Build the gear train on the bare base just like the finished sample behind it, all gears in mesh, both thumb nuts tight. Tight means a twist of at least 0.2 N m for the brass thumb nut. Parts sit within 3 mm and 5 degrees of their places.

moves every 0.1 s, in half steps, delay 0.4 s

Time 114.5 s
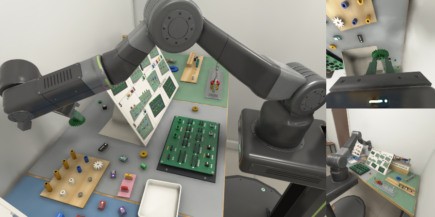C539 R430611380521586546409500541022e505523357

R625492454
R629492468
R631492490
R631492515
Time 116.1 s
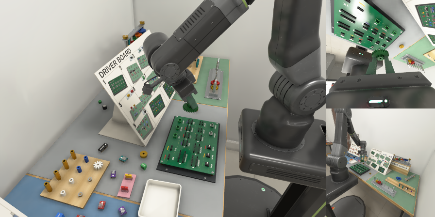C539 R525605396549587511477500597022e553481379

R550500589501592498500
R547500594501592498500
R545500602503590499500
R543500610502590501500
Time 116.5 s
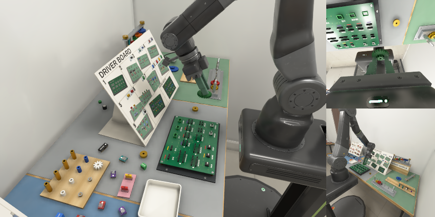C539 R538604413545586477544501590022e558481395

R539500617500588500500
R538502623501582498500
R536502622501572498500
R534504612502558501500
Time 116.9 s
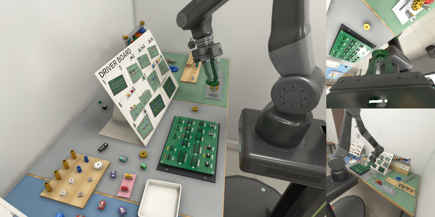C539 R547604431525586456587500550022e563482407

R531510601502540501500
R527520583503520499500
R522530564501506498500
R514538542
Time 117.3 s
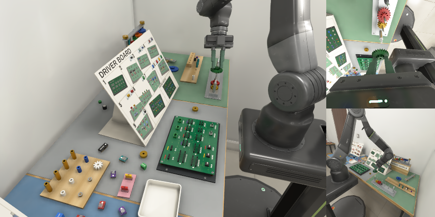C539 R556605460493586449599500486022e572487428

R508538523
R504530509
R502522501
R501514498
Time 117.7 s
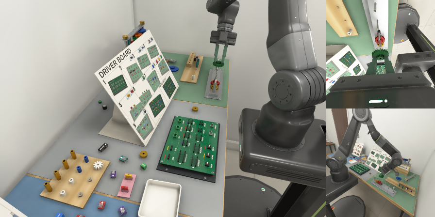C539 R561609476486586451596500472022e574493438

R499508497
hold
hold
R501498498
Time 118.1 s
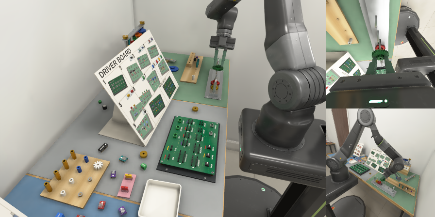C539 R562616479486586451596500473022e573497444

hold
hold
R500500496
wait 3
R499500497500508500500
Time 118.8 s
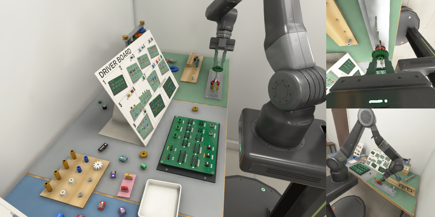C539 R562617479486586451596500473022e573498444

R498500495500516500500
R498500495502512501500
hold
hold
hold
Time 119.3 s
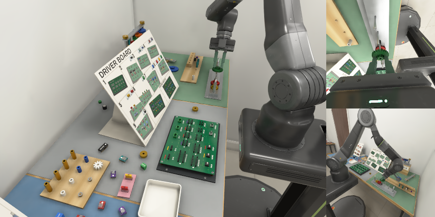C539 R561617478484586452594500467022e574497444

hold
R501500498
R501504498
R501508498
R501510498
R501510498
R501510498
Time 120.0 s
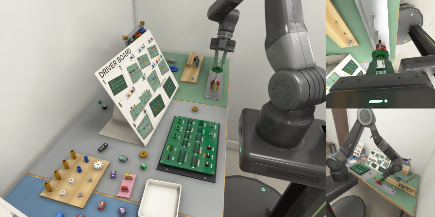C539 R561618478482586453594500466022e574497444

R499510497
R499510497
R501510498
R501510498
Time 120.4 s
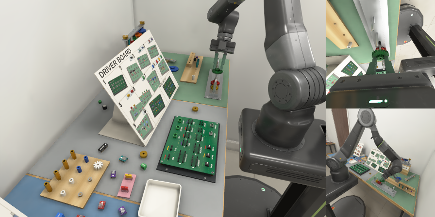C539 R561620478482586453594500466022e574498445

R501510498
R500510500
R500510500
R499510497
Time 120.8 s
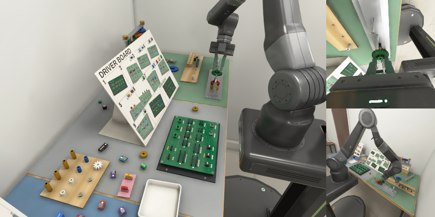C539 R561623478482586453594500466022e573500447

R499510497
R501510498
R501510498
R501510498
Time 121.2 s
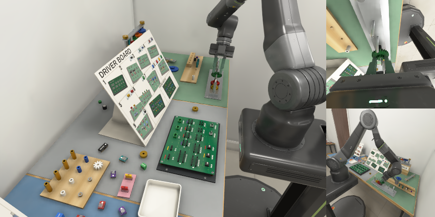C539 R561625478482586453594500466022e573501448

R501510498
R501510498
R499508497
hold
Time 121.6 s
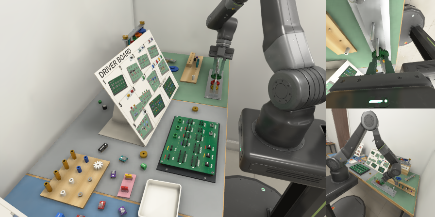C539 R561627478482586453594500466022e572502450

hold
R501498498
hold
hold
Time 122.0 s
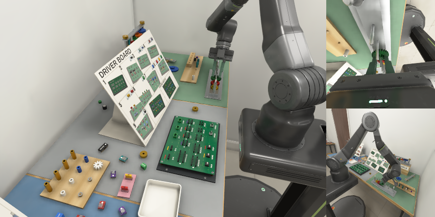C539 R561629478482586453594500466022e572503451

hold
R499500497500500500510
R499500497500500500509
hold
hold
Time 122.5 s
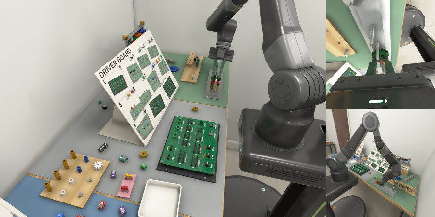C539 R561629478482586453594500466022e572503451

R501496498
R501480498
R498460499
R492440502503494499500
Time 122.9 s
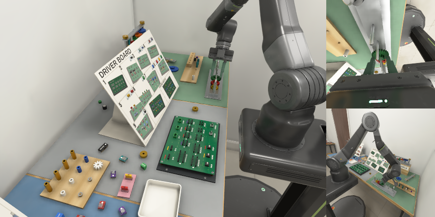C539 R561629478482586453594500465031e572503451

R484428505506484497500
R469436511516462495500
R459456516527442497491
R453476520532430499500
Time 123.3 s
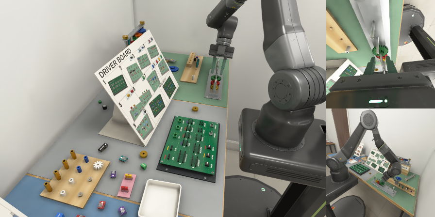C539 R561622479483587453594500467031e573499446

R452488522535426503500
R449500522535426508500
R448508524533428511500
R446526523531432515500
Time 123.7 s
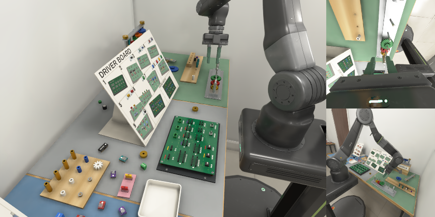C539 R553612482501594466600501505031e566493435

R451542519525438516500
R465552510516460513500
R481554506508484507500
R493546501
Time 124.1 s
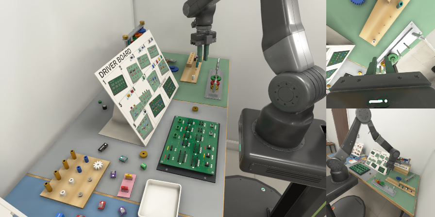C539 R543613487506599489586500551022e562491430

R499534497
R501520498500500500500
R501510498
R501504498
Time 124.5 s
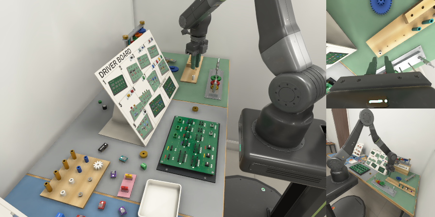C539 R536625490500600500571500571022e556496433

hold
hold
hold
hold
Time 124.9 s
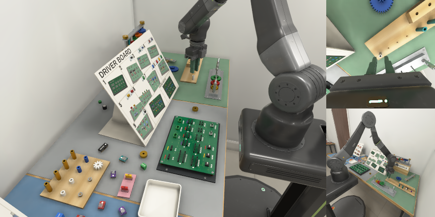C539 R536628490500600500571500571022e554497435

R501514498
R499530497
R499536497
R501530498
R502520496
R501512498
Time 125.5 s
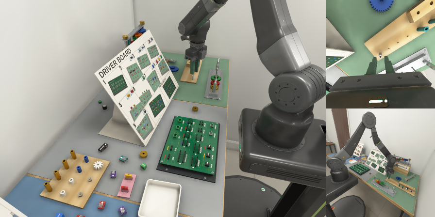C539 R536631490500600500571500571022e554498435

hold
hold
hold
hold
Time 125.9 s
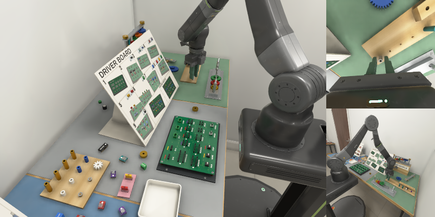C539 R536637489500600500571500571022e551502439

hold
R501498498500500500478
hold
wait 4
R502490496
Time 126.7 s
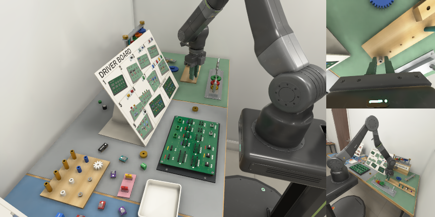C539 R536637490500600500571500571021e551502439

R502472496
R501446498
R501420498
R510408499502504501500
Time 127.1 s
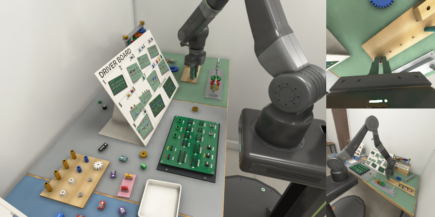C539 R536637489500600500571500571010e551502439

R522410498500512500500
R539426499500530500500
R556446498500552500500
R570466497500570500500
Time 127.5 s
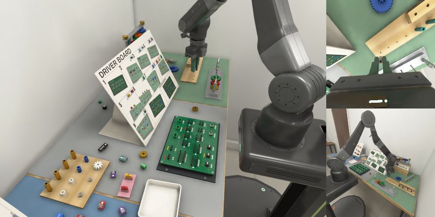C539 R536621489500600500571500570010e557494431

R575484496500582500500
R575500496500582500500
R570514497500574500500
R554524497500560500500
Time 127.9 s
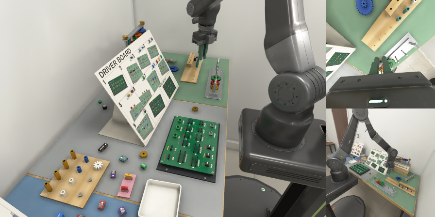C539 R545610490500600500588500547010e564488425

R536530497500542500500
R517530498501526498500
R508526498501514498500
R502518496
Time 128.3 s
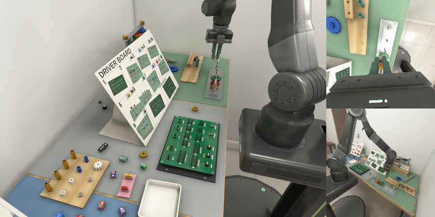C539 R561611489499600500600501491010e572486425

R501510498
hold
R501502498
hold
